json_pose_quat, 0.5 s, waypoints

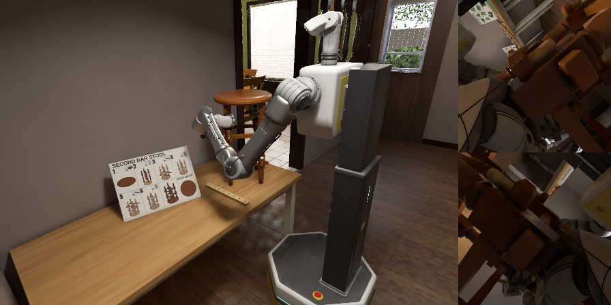R 587 -116 997, 46 89 0, -88 46 -11, 0, tips 17 40 132, 21 40 93, 6 36 80, -9 24 81. L 589 34 997, 47 -88 -1, 88 46 12, 0, tips 17 -40 133, 23 -42 113, 6 -36 81, -9 -25 82. Base. Camera -406 1129 1411, 63 -68 -39, -75 -67 -4
{"right": {"position": [0.587, -0.116, 0.997], "rotation": [0.623, -0.399, 0.583, 0.336], "gripper": 0.000, "thumb": [0.017, 0.040, 0.132], "index": [0.021, 0.040, 0.093], "middle": [0.006, 0.036, 0.080], "ring": [-0.009, 0.024, 0.081]}, "left": {"position": [0.589, 0.034, 0.997], "rotation": [0.623, 0.403, 0.586, -0.327], "gripper": 0.000, "thumb": [0.017, -0.040, 0.133], "index": [0.023, -0.042, 0.113], "middle": [0.006, -0.036, 0.081], "ring": [-0.009, -0.025, 0.082]}, "base": [0.000, 0.000, 0.000]}

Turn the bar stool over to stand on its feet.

{"right": {"position": [0.586, -0.115, 0.994], "rotation": [0.617, -0.401, 0.590, 0.332], "thumb": [0.020, 0.057, 0.128], "index": [0.020, 0.035, 0.088], "middle": [0.007, 0.036, 0.075], "ring": [-0.008, 0.022, 0.078]}, "left": {"position": [0.587, 0.034, 0.995], "rotation": [0.618, 0.404, 0.591, -0.326], "thumb": [0.020, -0.059, 0.127], "index": [0.024, -0.038, 0.111], "middle": [0.006, -0.034, 0.077], "ring": [-0.009, -0.024, 0.078]}}
